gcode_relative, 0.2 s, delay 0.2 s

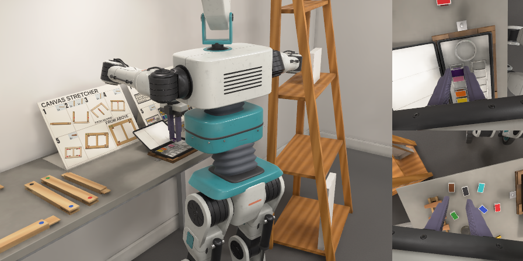R 398 -298 106, 0 0 -100, 11 99 0, 40. L 402 -8 50, 0 0 -100, -97 -24 0, 29. Base. Camera -1095 903 745, 77 -53 -35, -58 -82 -4

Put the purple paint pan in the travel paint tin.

T2 G91 G1 X0.2 Y-0.3 Z-1.1 A0.1 B0.0 C0.6 S24.3
